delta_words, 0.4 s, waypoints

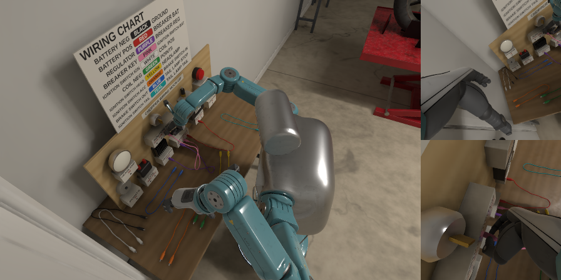R -268 897 757, -74 62 -26, 39 71 59, 0, tips 17 36 106, 18 58 108, 6 45 63. L -95 644 266, 0 100 0, 97 0 -25, 96, tips 15 12 123, 21 -106 124, 4 -106 125. Base. Camera 1927, -5 78 62, 100 6 0

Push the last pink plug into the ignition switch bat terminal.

R right 2 down 1 near 1 close 1t502503499i501495497m500500501 L right 0 B500500500
